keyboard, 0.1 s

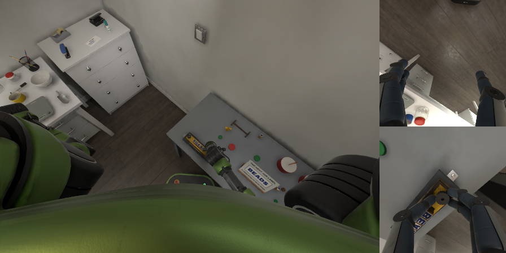R 122 962 214, 1 100 -2, 7 -2 -100, 21, tips 0 -21 146, 12 18 147, -12 16 147. L -720 767 216, 0 100 0, -8 0 -100, 126, tips 0 75 145, 12 -74 147, -12 -74 147. Base. Camera 1029, 0 92 39, 100 0 0

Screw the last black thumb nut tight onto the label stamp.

R> e3 x18 thumb 0 3 -2 index 0 -3 -1 middle 0 -3 -1
